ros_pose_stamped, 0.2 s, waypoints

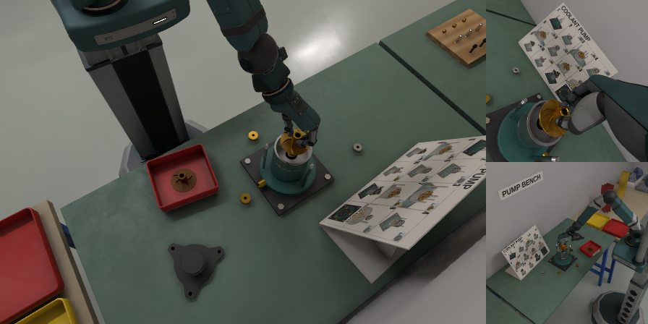R 561 269 201, 0 0 -100, 89 45 0, 14, tips 15 32 123, 20 62 125, 4 59 124. Base. Camera 841 -34 837, -39 22 -89, 48 88 0
pose: {position: {x: 0.5610, y: 0.2686, z: 0.2014}, orientation: {x: 0.524, y: 0.852, z: 0.001, w: 0.001}}
gripper: {position: 0.0138}
thumb: {thumb_x: 0.0145, thumb_y: 0.0319, thumb_z: 0.1233}
index: {index_x: 0.0204, index_y: 0.0622, index_z: 0.1253}
middle: {middle_x: 0.0040, middle_y: 0.0591, middle_z: 0.1241}
base: {forward: 0.0000, left: 0.0000, turn_left: 0.000}

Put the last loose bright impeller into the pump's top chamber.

pose: {position: {x: 0.5612, y: 0.2688, z: 0.1998}, orientation: {x: 0.524, y: 0.851, z: 0.001, w: 0.002}}
gripper: {position: 0.0000}
thumb: {thumb_x: 0.0165, thumb_y: 0.0489, thumb_z: 0.1183}
index: {index_x: 0.0199, index_y: 0.0489, index_z: 0.1209}
middle: {middle_x: 0.0043, middle_y: 0.0549, middle_z: 0.1219}
